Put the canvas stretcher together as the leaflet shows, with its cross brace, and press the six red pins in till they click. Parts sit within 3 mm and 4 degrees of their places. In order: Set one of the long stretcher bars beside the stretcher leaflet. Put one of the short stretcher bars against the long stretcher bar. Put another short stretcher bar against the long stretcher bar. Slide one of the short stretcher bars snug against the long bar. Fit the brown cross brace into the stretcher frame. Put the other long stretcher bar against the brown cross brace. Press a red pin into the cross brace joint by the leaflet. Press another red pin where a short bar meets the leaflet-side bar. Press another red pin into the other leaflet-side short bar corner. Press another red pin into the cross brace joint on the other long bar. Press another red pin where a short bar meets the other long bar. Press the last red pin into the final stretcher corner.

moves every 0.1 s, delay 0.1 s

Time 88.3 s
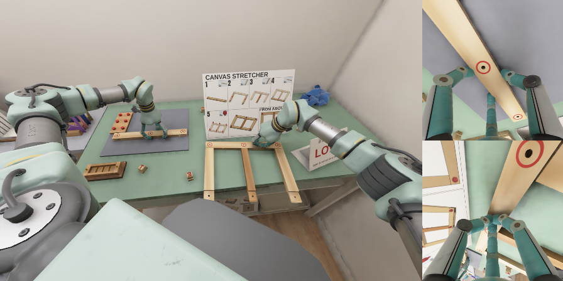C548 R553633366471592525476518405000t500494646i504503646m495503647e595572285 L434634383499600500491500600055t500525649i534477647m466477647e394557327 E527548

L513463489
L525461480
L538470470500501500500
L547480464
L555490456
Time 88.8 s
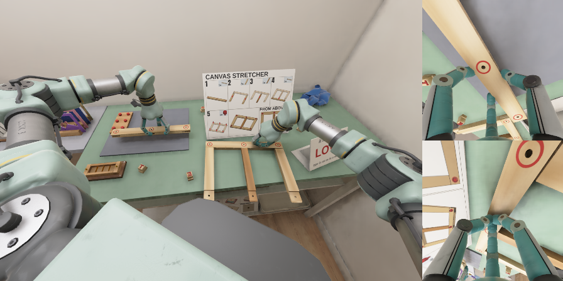C548 R553633366471592525476518405000t500494646i504503646m495503647e595572285 L441622377499600500492500600055t500525649i534477647m466477647e393552326 E527548

L561495451500501500500
L564498446500502500500
L565499444
L566499444
L568499444499501500500
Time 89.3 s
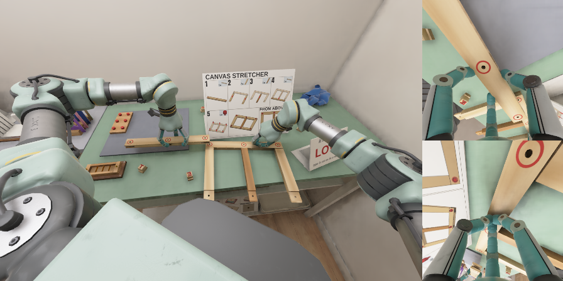C548 R553633366471592525476518405000t500494646i504503646m495503647e595572285 L465621358499600500494499600055t500525649i534477647m466477647e398553331 E527548

L568499444499501500500
L568499444e561508531
L567498445500502500500e569508529
L566497445e575509526
L566498444e582510522
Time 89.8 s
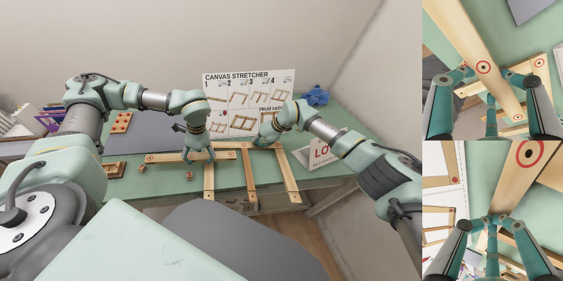C548 R553633366471592525476518405000t500494646i504503646m495503647e594572285 L491621336499600500495500600055t500525649i534477647m466477647e419556342 E527548

L566500443
L566500443500501500500
L566499443500502499500
L565498444
L564497445499502500500
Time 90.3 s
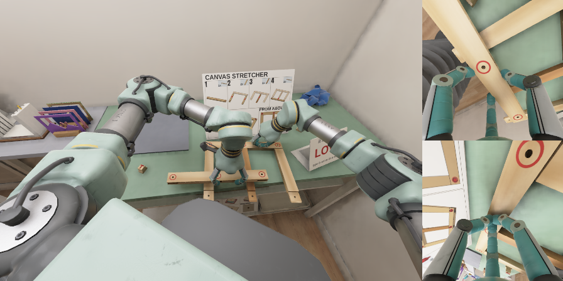C548 R552633366471592525476518405000t500494646i504503646m495503647e594572285 L516621315499600500497500600055t500525649i533477647m466477647e452560349 E527548

L560500448
L555504452
L548514457500501499500
L542523464500501499500
L530529475
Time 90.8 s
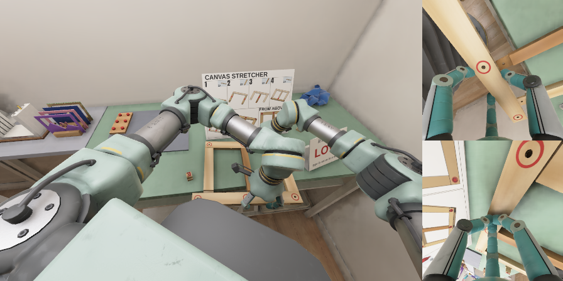C548 R552633366471592525476519405000t500494646i504503646m495503647e594572286 L539624296499600500499500600055t500525649i533477647m467477647e484565343 E527548

L518529486
L507521495
hold
hold
L500500499
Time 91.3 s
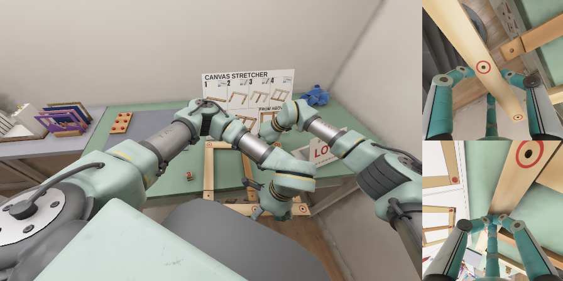C548 R552633366471592525476519405000t500494646i504503646m495503647e594572286 L545633291499600500499500600055t500525649i533477647m467477647e492572337 E527548

L500499499
hold
R499501498 L499500500
R499502498 L499503501500499501500
R499504498 L499506502500498501500
R500505499 L499508502
R500506499 L499506502
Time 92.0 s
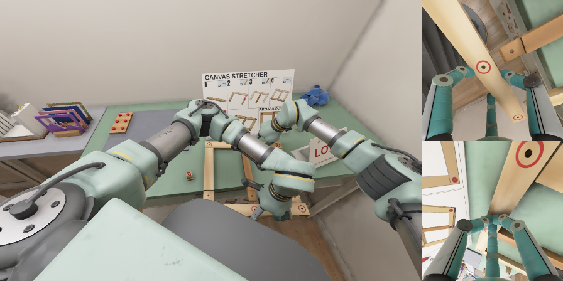C548 R552633366471592525476519405000t500494646i504503646m495502647e594572286 L545634292499600500498500600055t500525649i533477647m467477647e492573337 E527548

hold
L500501501
hold
hold
hold
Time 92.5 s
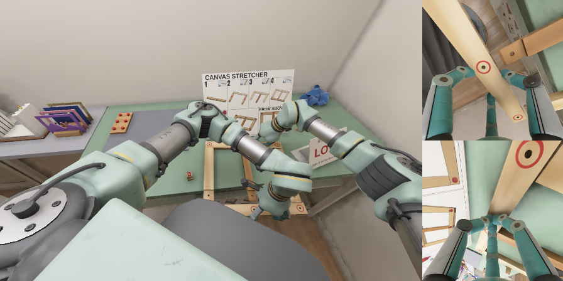C548 R552633366470592526476519405000t500494646i504503646m494502647e594572286 L545636293498600500497500600055t500525649i533477647m467477647e492574338 E527548

hold
hold
L499499500
L498499501
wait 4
L499499501
L499500503500500501500
L499500506
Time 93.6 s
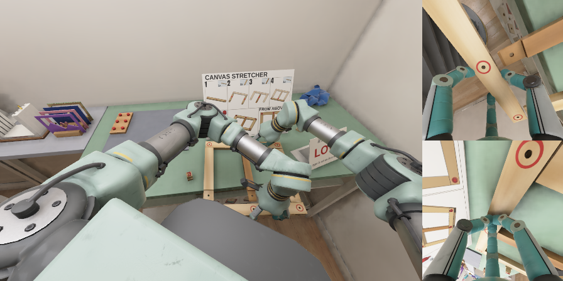C548 R552633366470592526476519405000t500494646i504503646m494502647e594572286 L545636293499600500498500600055t500525649i533477647m467477647e491574338 E527548

L499500507
L500499507
L501499505
L503498504
L502498505
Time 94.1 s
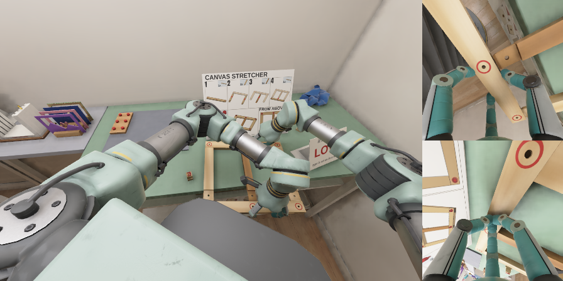C548 R552633366470592526476519405000t500494646i504503646m494502647e594572286 L545636295498600500498500600054t500525649i534478647m467476647e490574339 E527548

L502498505500500500500
hold
L500499506
R500506498 L500499507501500500500m504512498
L499499509501501500500i495513498
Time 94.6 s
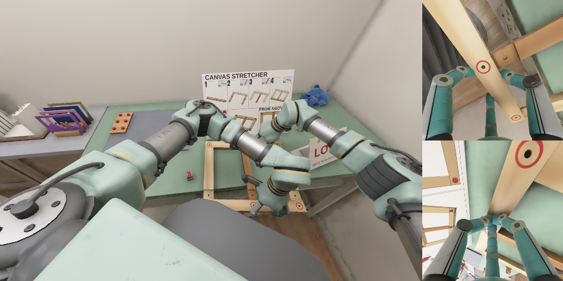C548 R552633367470592526476519405000t500494646i504503646m494502647e593572286 L545636296498600499499501600054t500524648i534477647m468475647e490573339 E527548

R499499499500500500500 L500499499500500500500t500484494m504514499
Lt500488495m504515498
R499499499 Li495517497
hold
hold
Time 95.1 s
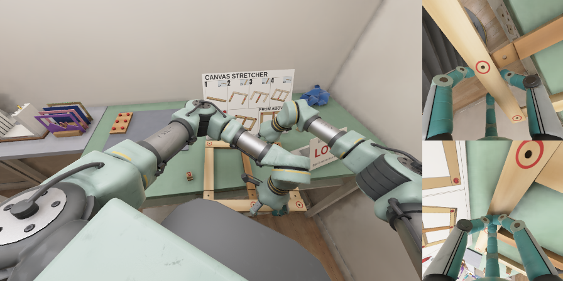C548 R552633366470592526476519405000t500494646i504503646m495502647e594572286 L545636296498600499498501600055t500525648i533477647m467476646e490573338 E527548

hold
R499501499 L500500498501500500500
R499503499 L501500497
R499504499
R499506498
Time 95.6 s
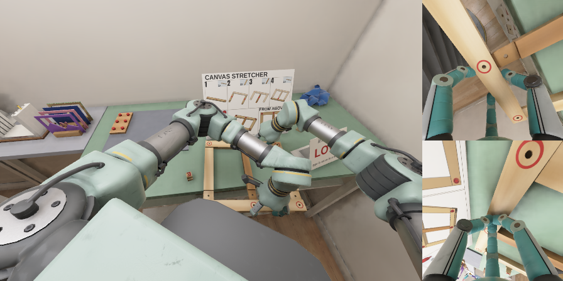C548 R552633367470592526476519405000t500494646i504503646m494502647e594572286 L546636296498600500498500600054t500526649i533478646m467477646e491573338 E527548

L500499499
L500499499
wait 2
L500498500
L499497500
L499496500500500501500
Ri465479464 L499496500500499501500
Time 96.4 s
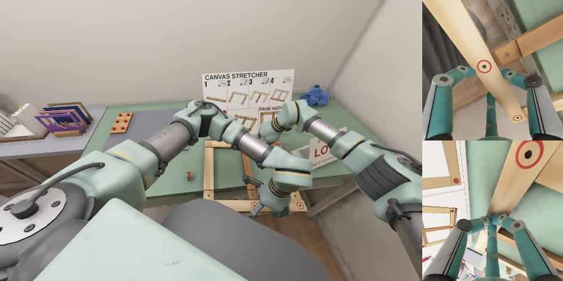C548 R552633367470592526476520405000t500494646i504503646m494502647e594572286 L546636296498600500498500600054t500526649i533479646m467477646e491573338 E527548

L499497501
L499498501
L499499502500499500500
L499499503
L500499503500500500500
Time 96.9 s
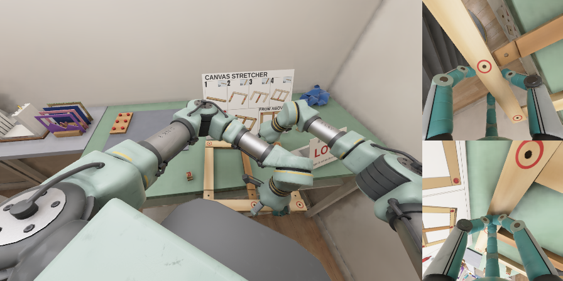C548 R552633367470592526476520405000t500494646i504503646m494502647e594572286 L546636296497600500497500600054t500526649i533479646m467477646e491573338 E527548

L500499504500501500500
L499499505
L499499507500502500500
L498499507500502500500
L498499507500502500500
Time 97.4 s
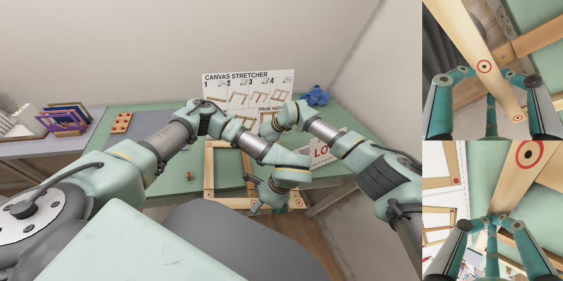C548 R552633367470592526476520405000t500494646i504503646m494502647e594572286 L546636298497600500498500600054t500526649i533479646m467477646e491573339 E527548

L498499507
L499499507500501500500
L499499507500501500500
L499499507
L499499507
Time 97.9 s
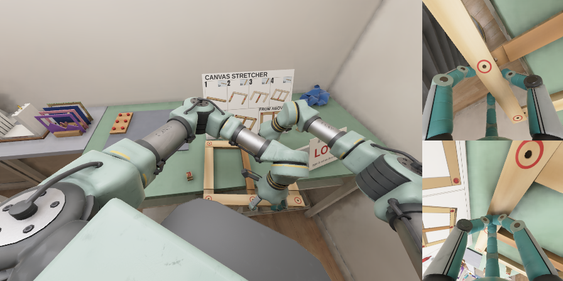C548 R552633367470592526476520405000t500494646i504503646m494502647e594572286 L545636301497600500500500600054t500526649i533479646m467477646e489572340 E527548

L500499508
L500498508
L500498508
L500499508
L500499508
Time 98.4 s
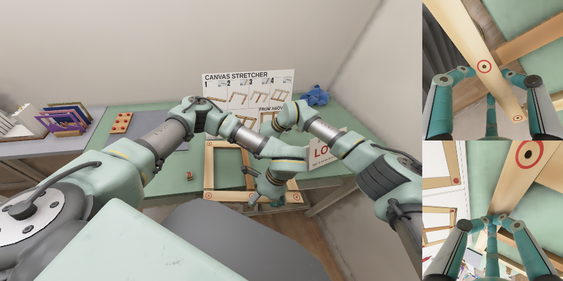C548 R552633367470592526476520405000t500494646i504503646m494502647e594572286 L546636304497600500500500600054t500526649i533479646m467477646e487571340 E527548

L499499507
L497499504
L496499502
L495499501
hold
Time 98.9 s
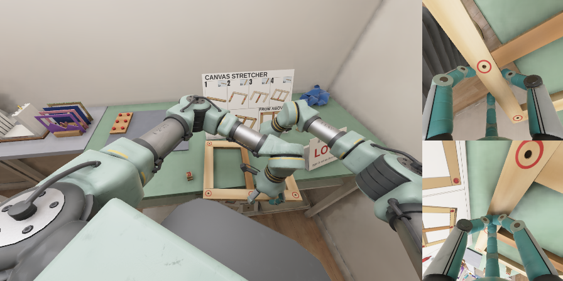C548 R552633367470592526476520405000t500494646i504503646m494502647e594572286 L545636306497600500501500600054t500526649i533479646m467477646e486571341 E527548

hold
L498499501
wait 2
Lt500492497i497505499m502505499
L498497501t500501500i500501500m501500500
L498489501t500502500i502499500m499499500
L498480501500500499500t500503500i503499500m497499500
L499472501500500498500t500504500i504499500m496499500
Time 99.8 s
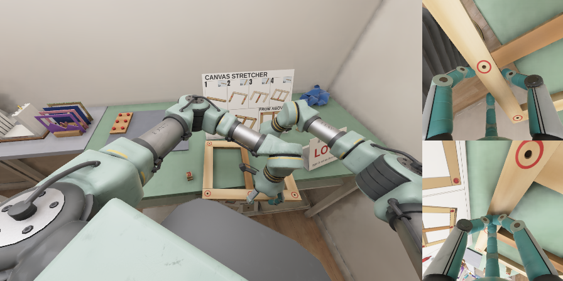C548 R552633367470592526476520405000t500494646i504503646m494502647e594572286 L544635306497600500500500600057t500528649i533477647m467475646e485571341 E527548

L499469500t500510499i507498500m492498500
L499476500t500521498i514494500m485495500
Lt500526498i520491500m479492500
Lt500521499m484493500
Lt500511499i508496500m492497500
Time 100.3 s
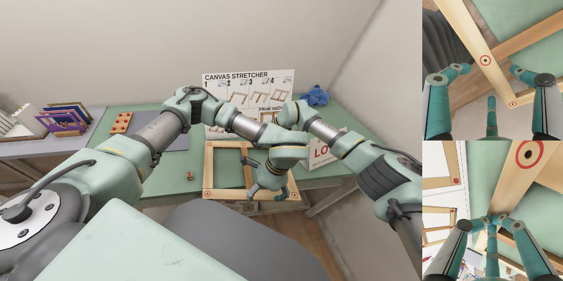C548 R553633367470592526476520405000t500494646i504503646m494502647e594572286 L544626306499600500500500600089t500548647i547472647m453471647e485565343 E527548

Li500501500m500501500
Li496503500m504503500
L499494499t500489500i494504500m507504500
L498485500t500488500i490506500m510506500
R499499499 L493481502t500492500i490506500m510506500
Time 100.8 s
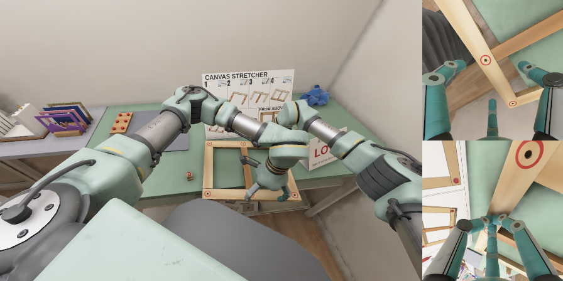C548 R552633367470592526476520405000t500494646i504503646m494502647e594572286 L544626306499600500500500600101t500557646i552470647m448470647e485564343 E527548

R499487499 L484484505500499499500t500497500i490506500m510506500
R500472495499500499500 L475490508t500499500i490506500m510506500
R503456488499500499500i464479463 L470495509500498500500t500497500i490506500m510506500
R509452475498500497500 L468497509t500489500i489506500m510506500
R518462460497500496500 L469498509500498500500t500488500i489506500m510506500
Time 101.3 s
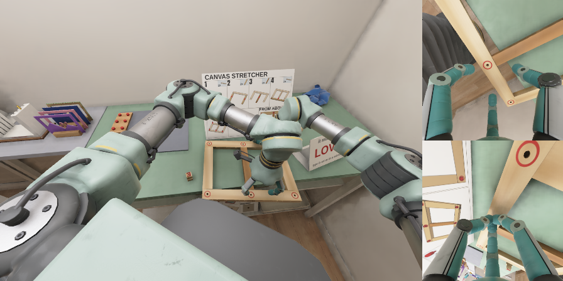C548 R552627365471592526476519405000t500494646i504503647m495503647e595568285 L538621308500600499499501600073t500547647i537479647m463478647e478561344 E527548

R527475447495500495500 L468500510t500488500i489506500m510506500
R535487438494500494500 L467502513500498500500t500488500i490506500m511506500
R542492433493500493500 L459503515500498500500t500488500i495503500m504503500
R549495431492500492500 L448502517500497500500t500495500i496502500m505503500
R555496432492500492500 L437500520500496500500t500495500
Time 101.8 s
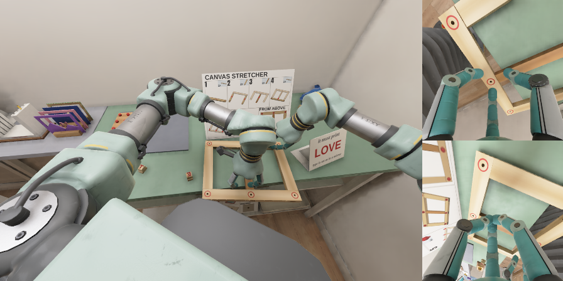C548 R563617347477595521477515404000t500494646i504503647m495503647e612560274 L525621313500600499497501600039t500529647i523487647m476486647e464561348 E527548

R560497436492500491500 L428498523500496500500t500495498i491505497m509505497
R564499441492500491500 L423497526500496501500t500498500i499501500m502501500
R568499446492500491500 L421496528500496501500
R570498450492500492500 L421496529500495501500t500501501
R570495454492499492500 L420496529500495500500
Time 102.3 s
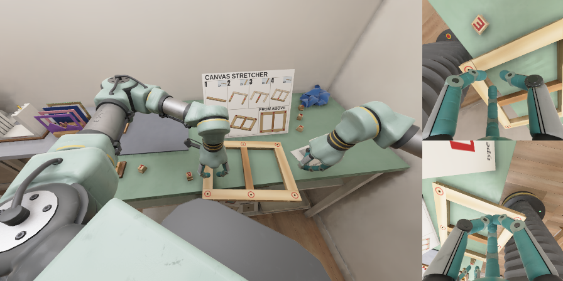C548 R587617322489599511478509403000t500494646i504503647m495503647e628553255 L499621323500600499492501600029t500524646i519489646m481489646e432559346 E527548

R564494460493500493500 L420497528500495500500m499499500
R555494468494500494500 L422498527500496500500
R540496478496500496500 L429500525501496500500
R524498487 L440500522501497500500
L456500516
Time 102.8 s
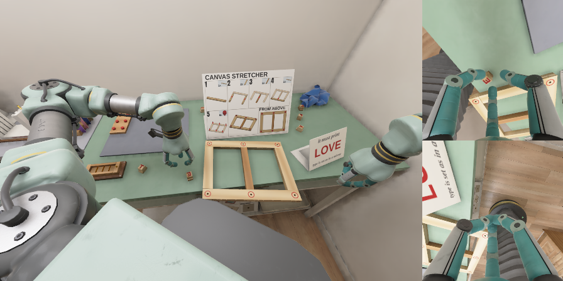C548 R611615307497600503479502402000t500494646i504503647m495503647e635548240 L468620334500600499486501599031t500524647i521488647m479488647e398555331 E527548

R504499498499500499500 L474499510500499501500
R501499499 L489499504500499501500
L497498501
hold
hold
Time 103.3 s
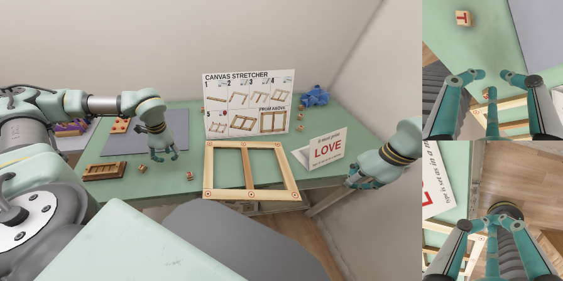C548 R614615306499600501479501402000t500494646i504503647m495503647e636548239 L457621339500600499484501599031t500524647i521488647m479488647e389554323 E527548

hold
hold
R500499498 L500499498
R501500498
hold
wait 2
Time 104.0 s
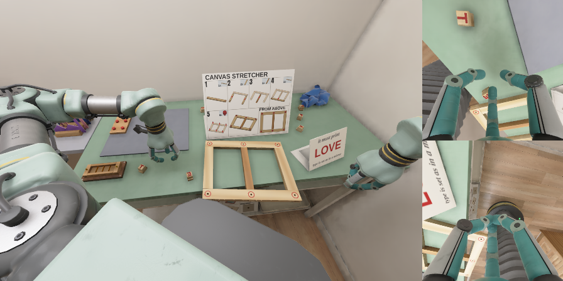C548 R614616306499600501479501402000t500494646i504503647m495503647e636548239 L457621339500600499483501599031t500524647i521488647m479488647e388554323 E527548

hold
B501503495
B503512481
B507525462
B511535447
L496501503 B513540439
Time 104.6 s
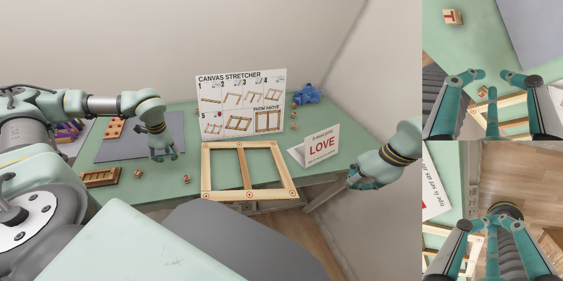C548 R614616307498600501479501402000t500494646i504503647m495503647e635548242 L457620339499600500483500599031t500524647i521488647m479488647e386554321 E527548

B512539441
B510532452
B506520470
R504499495
hold
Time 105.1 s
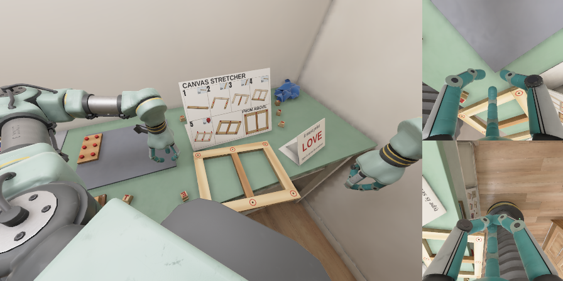C548 R615615305499600501479501402000t500494646i504503647m495503647e638548237 L458621338500600499483501599031t500524647i521488647m479488647e390554320 E527548

hold
hold
hold
hold
hold
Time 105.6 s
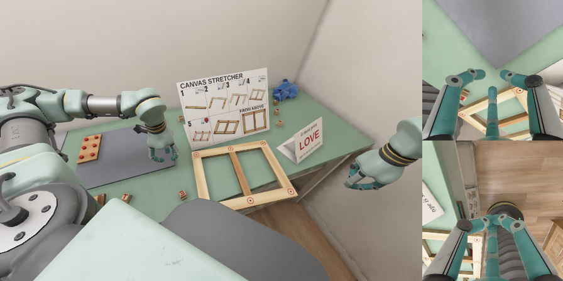C548 R614615306499600501479501402000t500494646i504503647m495503647e636548239 L457620339500600499483501599031t500524647i521488647m479488647e388554323 E527548

hold
hold
hold
hold
hold
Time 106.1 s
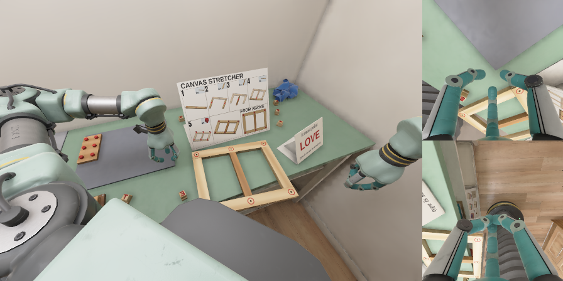C548 R614615306499600501479501402000t500494646i504503647m495503647e636548239 L457620339500600499483501599031t500524647i521488647m479488647e388554323 E527548

L489499501500499500500
L475499502
L454499505500497500500
L437500508500497500500
L425503510500496500500
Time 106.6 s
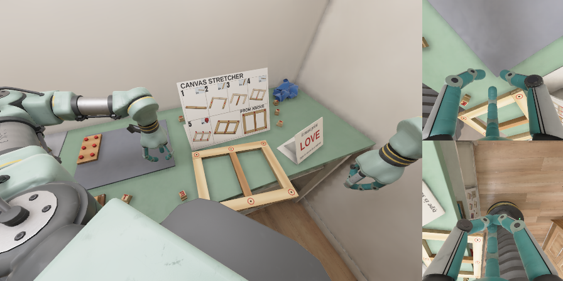C548 R614616306499600501479501402000t500494646i504503647m495503647e636548239 L449621340500600499482501598031t500524647i521488647m479488647e384553318 E527548

L419505511500496500500
L418504512500495500500
L418502512500495500500
L418500512501495501500e480495459
L419499511501496501500e486496464
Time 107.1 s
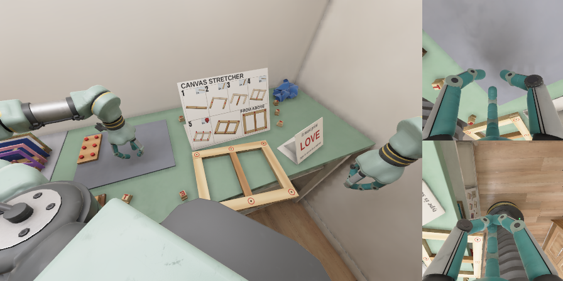C548 R614615306499600501479501402000t500494646i504503647m495503647e636548239 L418622345501600499476502597031t500524647i521488647m479488647e371550297 E527548

L422499510501496501500e489498471
L425500509500496501500
L432500507500496501500
L438501505500496501500
L444503504
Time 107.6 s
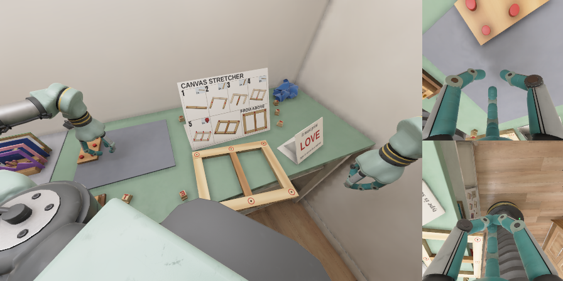C548 R614615306499600501479501402000t500494646i504503647m495503647e636548239 L389623350500600499470501596031t500524647i521488647m479488647e366549285 E527548

L447506504501497500500
L458511503
L470515502501498500500
L483512501
hold
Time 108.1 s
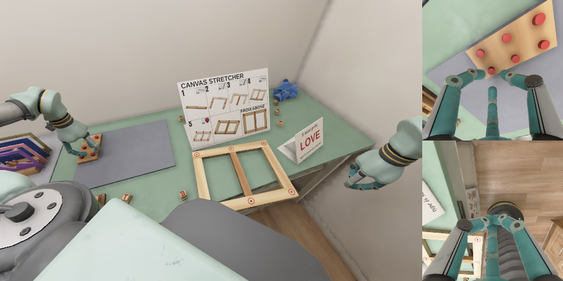C548 R614615306499600501479501402000t500494646i504503647m495503647e636548239 L371627351501600499467501595031t500524647i521488647m479488647e366548284 E527548

L498501499500500501500
hold
hold
hold
hold
L502505498t500496500i496502500m504502500e500505502
